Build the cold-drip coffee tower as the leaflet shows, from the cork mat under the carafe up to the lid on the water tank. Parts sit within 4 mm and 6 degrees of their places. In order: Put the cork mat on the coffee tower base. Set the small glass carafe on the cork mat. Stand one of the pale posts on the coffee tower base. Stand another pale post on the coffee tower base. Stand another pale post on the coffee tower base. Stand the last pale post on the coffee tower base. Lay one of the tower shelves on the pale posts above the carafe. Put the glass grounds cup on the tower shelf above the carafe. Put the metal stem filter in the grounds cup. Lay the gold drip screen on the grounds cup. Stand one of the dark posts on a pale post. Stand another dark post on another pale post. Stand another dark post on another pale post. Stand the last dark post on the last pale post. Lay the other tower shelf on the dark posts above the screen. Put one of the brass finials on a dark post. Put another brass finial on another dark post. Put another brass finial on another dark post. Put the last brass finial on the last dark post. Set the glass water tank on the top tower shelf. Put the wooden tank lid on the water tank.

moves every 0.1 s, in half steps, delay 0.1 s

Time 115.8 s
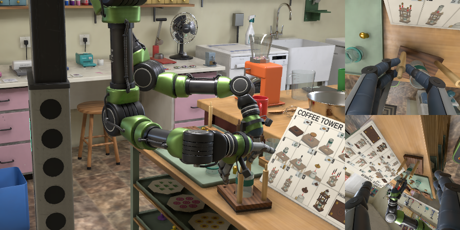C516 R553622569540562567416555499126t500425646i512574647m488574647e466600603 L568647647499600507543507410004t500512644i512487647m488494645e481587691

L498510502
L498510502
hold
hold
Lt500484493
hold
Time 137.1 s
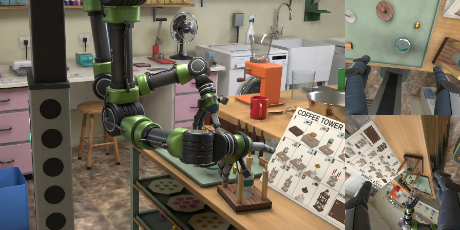C516 R553622569540562567416555499126t500425646i512574647m488574647e466600602 L536638686501600501546501411126t500575646i512426647m488426647e443600708

L456518608
L456520608500498502500
L456524606500498500500
L454528606
L452530606502502500500
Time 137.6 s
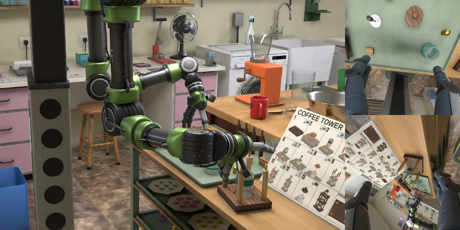C516 R553622570540562567416555499126t500425646i512574647m488574647e466600602 L527643710500600499547499412126t500575646i512426647m488426647e435600709

L450532607
L448534605
L447536605502502500500
L445538602
L443538602502502500500
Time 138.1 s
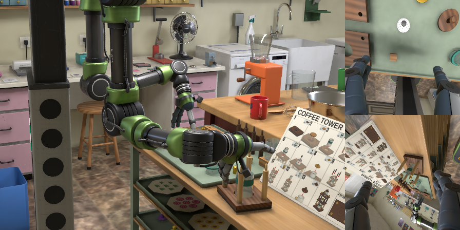C516 R553622570540562567416555499126t500425646i512574647m488574647e466600602 L517650733501600499546499411126t500575646i512426647m488426647e433600707

L445538602502502500500
L447536605502504502500
L448534607
L447530605502504502500
L449526591
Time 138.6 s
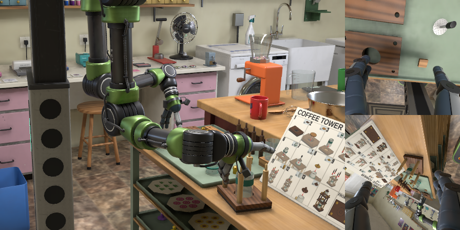C516 R553622570540562567416555499126t500425646i512574647m488574647e466600602 L505658756501600499544499410126t500575646i512426647m488426647e437600710

L453520575
L467512553502502500500
L480508537
hold
hold
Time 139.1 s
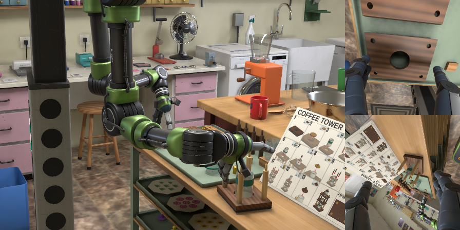C516 R553622570540562567416555499126t500425646i512574647m488574647e466600602 L496663771501600499543499410126t500575646i512426647m488426647e441600716

L498500502
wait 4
L498500498
hold
L498500498
hold
hold
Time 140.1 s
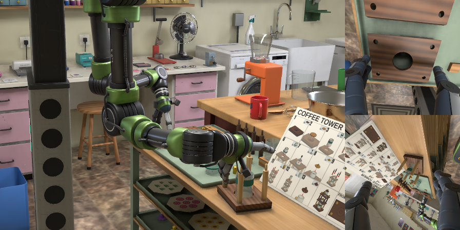C516 R553622570540562567416555499126t500425646i512574647m488574647e466600602 L496663772500600500543500410126t500575646i512426647m488426647e441600716

Lt500502499i500498499m500498499
Lt500509495i500491496m500491496
Lt500519488i500481489m500481489
Lt500523484i500476485m500476485
Lt500519486i500480486m500480486
hold
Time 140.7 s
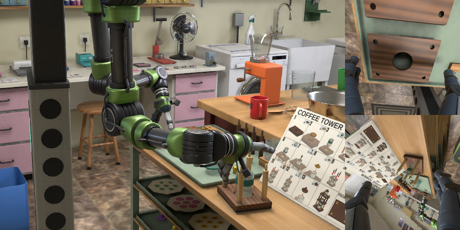C516 R553622570540562567416555499126t500425646i512574647m488574647e466600602 L496663772500600500543500410126t500596633i512405635m488405635e441600716

hold
hold
hold
L500508500t500495503i500506503m500506503
L500516500t500495504
L500528500t500495504i500505503m500505503
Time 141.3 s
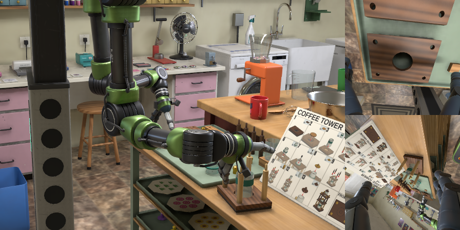C516 R553622570540562567416555499126t500425646i512574647m488574647e466600602 L496664772500600500543500410126t500600629i512401631m488401631e441600717

L500534502t500495504i500505503m500505503
L500534502t500496502
L500526502
L498514500t500502498i500500499m500500499
L498506500t500498501i500503502m500504502
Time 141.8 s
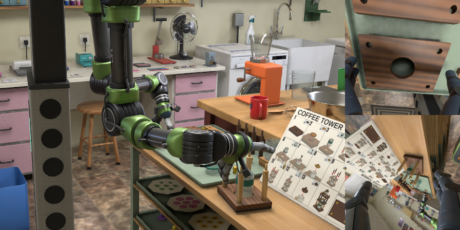C516 R553622570540562567416555499126t500425646i512574647m488574647e466600602 L497671772500600500543500410126t500594633i512408635m488408635e442599718

Lt500498501i500501500m500501500
hold
Li500499500
Li500499500m500499500
L500502500
L502504500
hold
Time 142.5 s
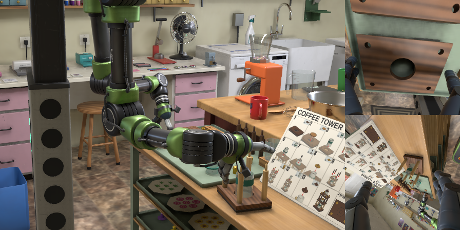C516 R553622570540562567416555499126t500425646i512574647m488574647e466600602 L497671773500600500543500410126t500592634i512408635m488408635e442599718

hold
hold
Lt500496503i500505503m500505503
Lt500489509i500513509m500513509
hold
Lt500492505i500512507m500511507
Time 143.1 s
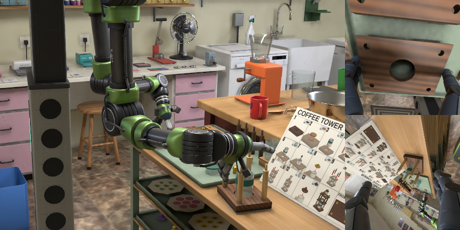C516 R553622570540562567416555499126t500425646i512574647m488574647e466600602 L497672773500600500543500410126t500588638i512414640m488414639e442599718

Lt500492503i500505502m500504502
L498502498t500483507i500511504m500511504
Lt500474509i500518506m500518506
Li500519507
Lt500475509i500520508m500520508
Li500521508
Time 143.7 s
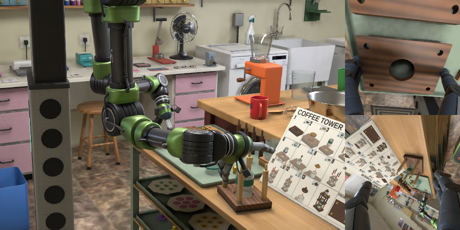C516 R553622570540562567416555499126t500425646i512574647m488574647e466600602 L497671772501600500543500410126t500585639i512415640m488415640e442599718

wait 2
L498498500
L498494502
L498490502
L498484500
L498484500
L498486498
Lt500469508i500528508m500528508
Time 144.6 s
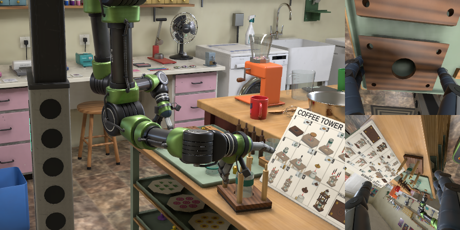C516 R553622570540562567416555499126t500425646i512574647m488574647e466600602 L497668773501600500543500410126t500576643i512423643m488423643e442599718

Lt500478504i500521505m500521505
Lt500488502i500513503m500513503
L498508498t500497500i500505501m500505501
Lt500502500i500501500m500501500
Lt500504500i500499500m500499500
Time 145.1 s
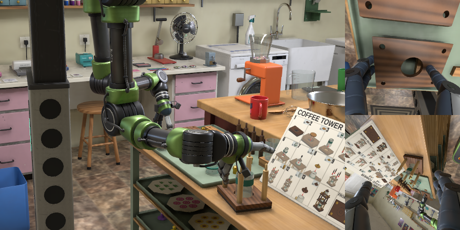C516 R553622570540562567416555499126t500425646i512574647m488574647e466600602 L497667773501600499543499410106t500560648i512437648m488437648e442599718

L498508498t500505499i500498499m500498499
Lt500510498i500493499m500493499
L498502500500500500500t500513498i500490499m500491499
Lt500512497
L498500500498500500500t500508498
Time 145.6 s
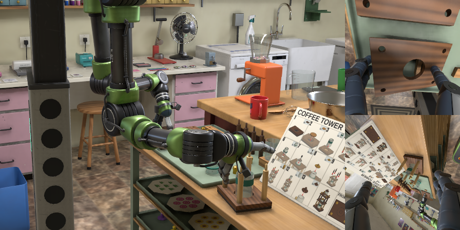C516 R553622570540562567416555499126t500425646i512574647m488574647e466600602 L497668772500600499543499410125t500572646i512430647m488430647e442599718

Lt500503499
L500500500498500498500
L500500500498500498500t500498501
Lt500497501
L498500502498500500500t500497501
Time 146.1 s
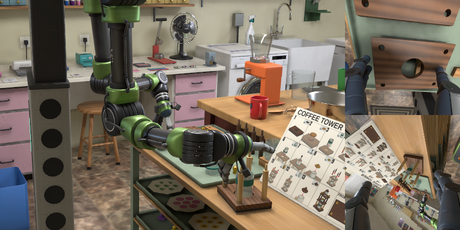C516 R553622570540562567416555499126t500425646i512574647m488574647e466600602 L497668772501600498543498410126t500579644i512426647m488427647e442599718

L498500502498500500500t500496501
hold
L496500499498500500500t500497501
Lt500497501
L496500499498500498500
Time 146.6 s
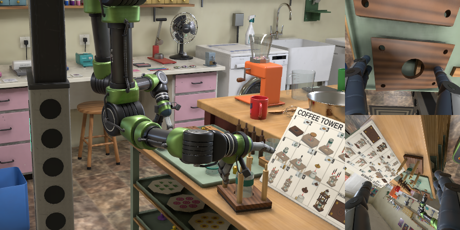C516 R553622570540562567416555499126t500425646i512574647m488574647e466600602 L497669773502600496543496410126t500575645i512426647m488427647e443599719

hold
hold
L498502500498500500500
hold
L498502502498500500500
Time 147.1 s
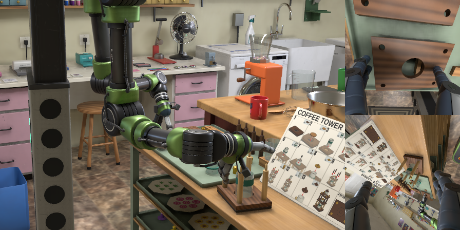C516 R553622570540562567416555499126t500425646i512574647m488574647e466600602 L497669773503600495543495410126t500574645i512426647m488427647e443599719

L498500502498500500500
hold
L500500500498500498500
hold
L498500500498500498500
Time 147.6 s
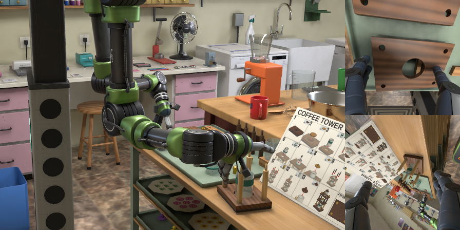C516 R553622570540562567416555499126t500425646i512574647m488574647e466600602 L497669773503600493543493410126t500574645i512426647m488427647e443599720

L498500500498500500500
L498500502
L498500502498500500500
hold
hold
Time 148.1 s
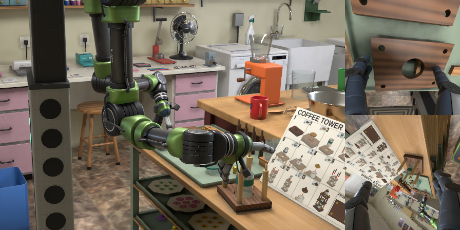C516 R553622570540562567416555499126t500425646i512574647m488574647e466600602 L497669773504600492543491410126t500574646i512426647m488427647e443599721

hold
hold
L500498500t500508496i500493496m500492496
L498496502t500510496
L498494500t500510496
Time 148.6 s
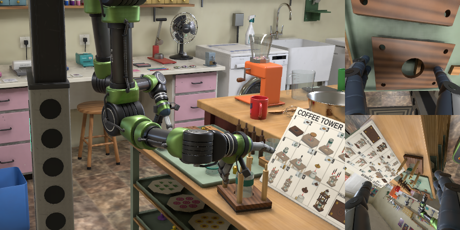C516 R553622570540562567416555499126t500425646i512574647m488574647e466600602 L497669773504600491543491410126t500578644i512423645m488424645e443599721

L498492500t500503498
L499488496t500499500
L499486496504500501500
L499484492506500503500
L502482490508500503500t500499500
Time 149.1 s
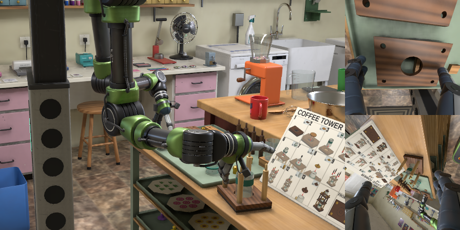C516 R553622570540562567416555499126t500425646i512574647m488574647e466600602 L497667773504600493543492410126t500582642i512419643m488420643e443599720

L502480490508500503500
L502482490508500503500
L501484492508500503500
L501486494506500503500
L501490496504500503500
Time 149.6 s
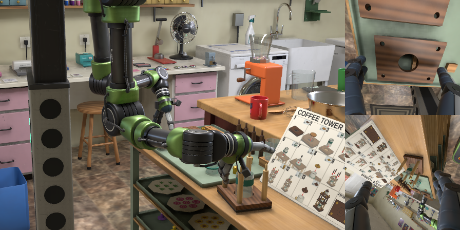C516 R553622570540562567416555499126t500425646i512574647m488574647e466600602 L497663771501600499543498410126t500581642i512419643m488420643e441599717

hold
L498498500
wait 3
Lt500498501i500502501m500502501
Lt500496502i500504502m500504502
Lt500494503i500506503m500506503
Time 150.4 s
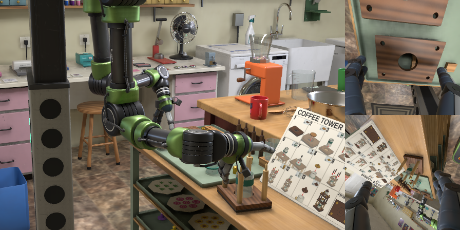C516 R553622570540562567416555499126t500425646i512574647m488574647e466600602 L498662771500600500543500410126t500581642i512420643m488420644e441600716

Lt500495503i500505503
hold
Lt500499501
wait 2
L495500505t500491500i500509500m500509500
L492498511t500487500i500512500m500513500
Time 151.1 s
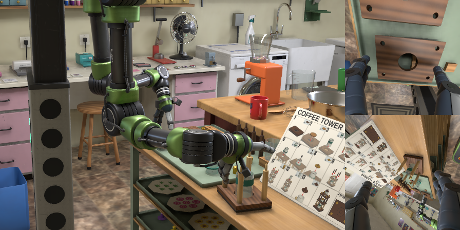C516 R553622570540562567416555499126t500425646i512574647m488574647e466600602 L498662771500600500543500410126t500575645i512426646m488425646e441600716

L489498518t500488500i500511500m500512500
L486500522t500489500i500511500m500512500
L486500526t500489500i500511500m500512500
L485500528t500489500i500511500m500512500
L487500528t500489500i500511500m500512500
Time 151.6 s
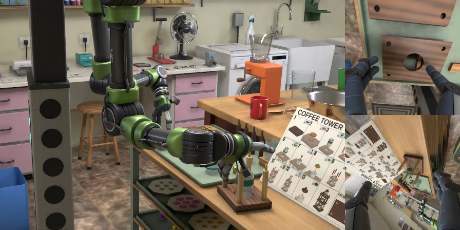C516 R553622570540562567416555499126t500425646i512574647m488574647e466600602 L495662774500600499543499410095t500557646i512444647m488445647e442599718

L488504524t500498500i500501500m500502500
L489512516t500490500i500507500m500508500
L492518509t500496500i500504500m500503500
L495520503
L496518501t500495500i500504500m500504500
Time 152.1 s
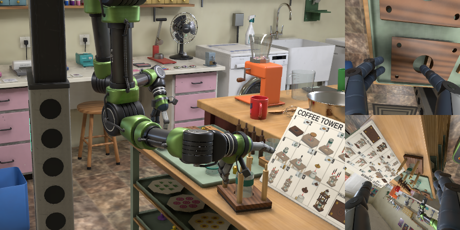C516 R553622570540562567416555499126t500425646i512574647m488574647e466600602 L493664779500600499543499410071t500544646i512455647m488457647e443599721

Lt500500499i500502500m500501500
Lt500501500m500499500
Lm500498500
Lt500501500m500499500
hold
L498500498
L498504498
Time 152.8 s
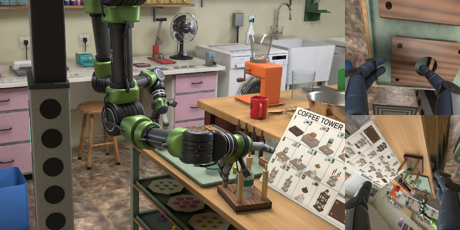C516 R553622570540562567416555499126t500425646i512574647m488574647e466600602 L493667779500600500543500410070t500544645i512457647m488457647e443599721

L498508498
L498512500
L500514500
L500514500
L498512500
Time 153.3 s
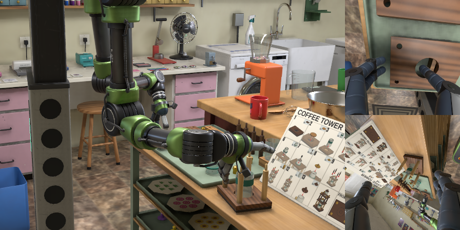C516 R553622570540562567416555499126t500425646i512574647m488574647e466600602 L493669779500600499543500410070t500544645i512457647m488457647e443599721

hold
hold
hold
Lt500496500i500504500m500504500
Lt500488500i500512500m500512500
Lt500488500m500512500
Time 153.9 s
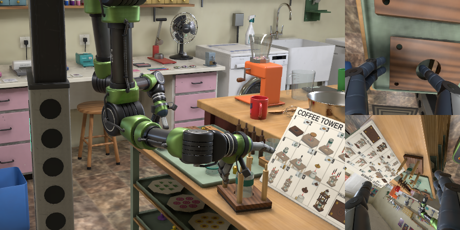C516 R553622570540562567416555499126t500425646i512574647m488574647e466600602 L493670779500600500543500410066t500542645i512459647m488459647e443599722

Lt500488500i500512500m500512500
Lt500501500i500513500m500508500
Lt500492498i500506498m500506498
Lt500481495i500511497m500512497
Lt500472491i500515495m500515496
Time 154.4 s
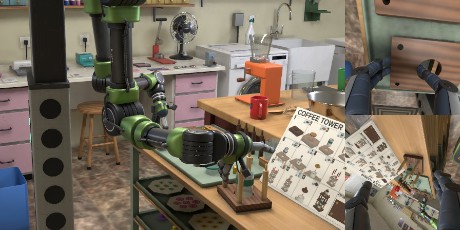C516 R553622570540562567416555499126t500425646i512574647m488574647e466600602 L493670779500600500543500410049t500535646i512469647m488469647e443599722

Lt500474492i500517495m500517496
Li500519495m500519495
Li500520495m500520495
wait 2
L500494500
L500490500
L498486500
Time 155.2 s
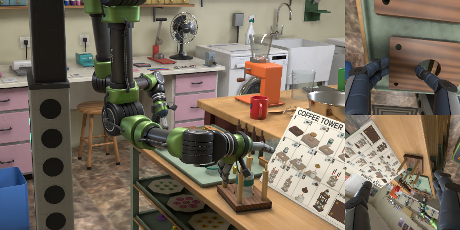C516 R553622570540562567416555499126t500425646i512574647m488574647e466600602 L493670779500600500543500410047t500532645i512468647m488468647e443599722

L498486500
L498486500
L500486498
hold
hold
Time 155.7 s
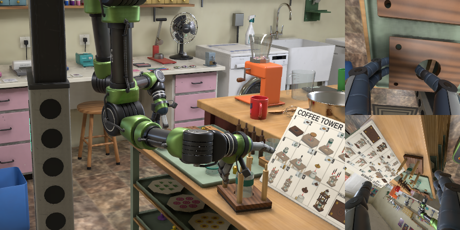C516 R553622570540562567416555499126t500425646i512574647m488574647e466600602 L493668779500600500543500410047t500532645i512468647m488468647e443599721

hold
hold
L501494496
L506490489
L514482476
L520476463500498500500
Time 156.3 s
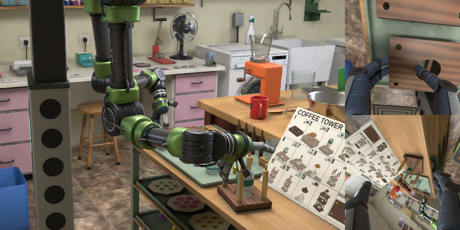C516 R553622570540562567416555499126t500425646i512574647m488574647e466600602 L494666778500600500543500410047t500532645i512468647m488468647e443599721

L529468448500496500500
L533464436500494500500
L538460429500492498500
L538460425
L539460421
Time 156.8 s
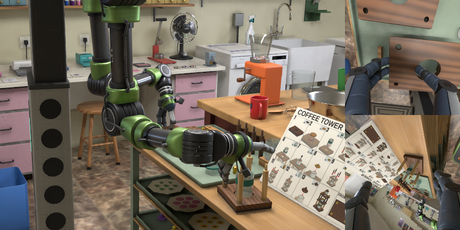C516 R553622570540562567416555499126t500425646i512574647m488574647e466600602 L501659766500600501546501411047t500532645i512468647m488468647e440600714

L541458420498500500500
L542460418498504500500
L544460418
L541460420498506498500
L539460419
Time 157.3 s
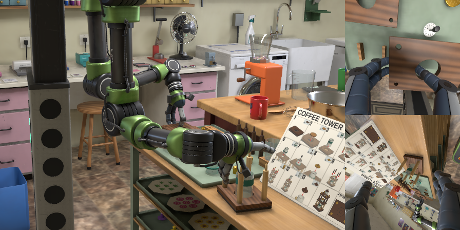C516 R553622570540562567416555499126t500425646i512574647m488574647e466600602 L511651748500600501545501411047t500532645i512468647m488468647e437600709

L535460419498504500500
L536460417498504500500
L540460415498506500500
L542460414
L544462414498504498500
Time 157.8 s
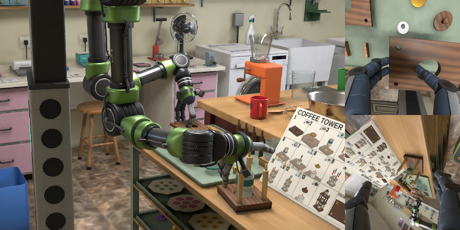C516 R553622570540562567416555499126t500425646i512574647m488574647e466600602 L520642730499600500542501409047t500532645i512468647m488468647e436600709

L542462414498504498500
L540466413498506498500
L538470413
L538474413498506500500
L538476413
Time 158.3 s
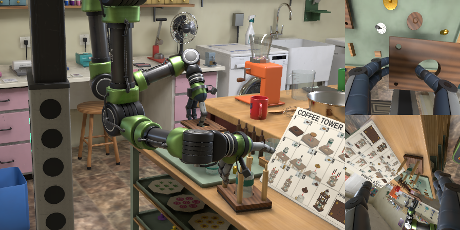C516 R553622570540562567416555499126t500425646i512574647m488574647e466600602 L529635711500600501539501408047t500532645i512468647m488468647e440600710

L540482413498506500500
L538488413498506500500
L539492409498506500500
L537496407498506500500
L539496409498506500500
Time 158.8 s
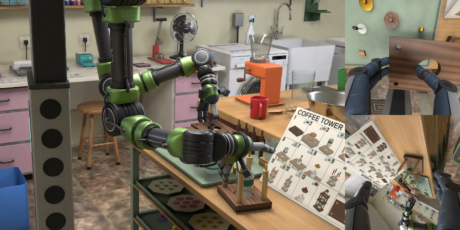C516 R553622570540562567416555499126t500425646i512574647m488574647e466600602 L538632691499600500535501406047t500532645i512468647m488468647e449599709

L541498411
L541498411498504500500
L541498411500506500500
L539498411500506500500
L537496411498506498500
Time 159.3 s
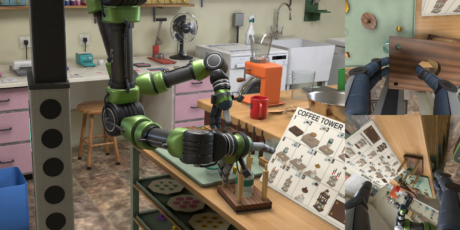C516 R553622569540562567416555499126t500425646i512574647m488574647e466600602 L548632671498600501531501405047t500532645i512468647m488468647e460597704

L534496412498506500500
L534494412498506500500
L532496416
L529498424498504500500
L520504438
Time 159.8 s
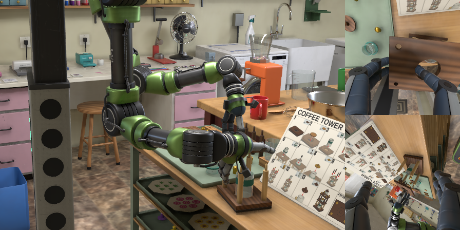C516 R553622569540562567416555499126t500425646i512574647m488574647e466600603 L556632652498600501527501404047t500532645i512468647m488468647e471592697

L513510456
L507516469498502498500t500477494
L505518481
L503518484
L502516490
